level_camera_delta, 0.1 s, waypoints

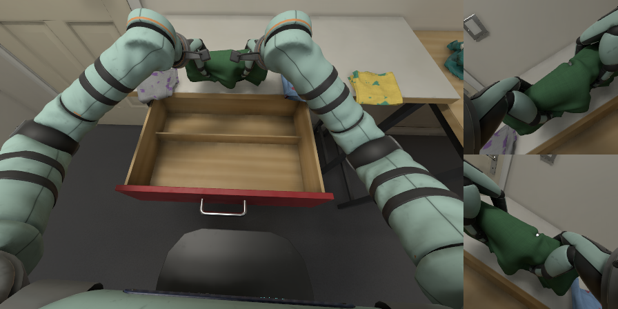R 30 325 419, -31 94 17, 4 -17 98, 12, tips 12 27 105, 18 52 106, 3 49 105. L -71 324 421, 32 94 15, -2 16 -99, 17, tips 13 -24 104, 18 -55 105, 4 -54 105. Base. Head 3 50. Camera 1244, -1 90 43, 100 1 0

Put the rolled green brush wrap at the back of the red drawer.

R499506471496495499497t500502499i500498499m500500500 L500505473496496500499t500500500i500501501m500500500 B501500500 E499500
